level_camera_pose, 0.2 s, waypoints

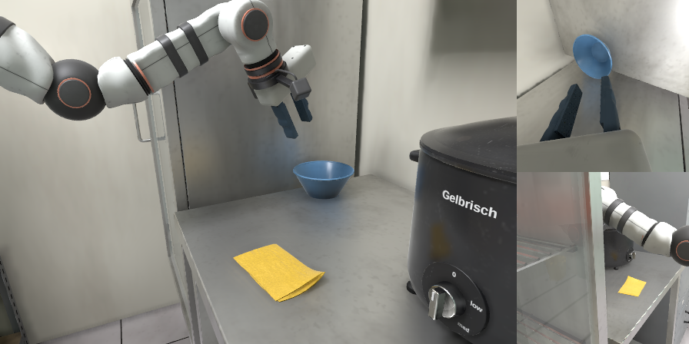R 58 127 625, 36 87 35, -62 50 -61, 39. Camera 286, -1 31 95, 100 4 0
R515532406536587535438550439039

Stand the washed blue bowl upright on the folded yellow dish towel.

R515538406
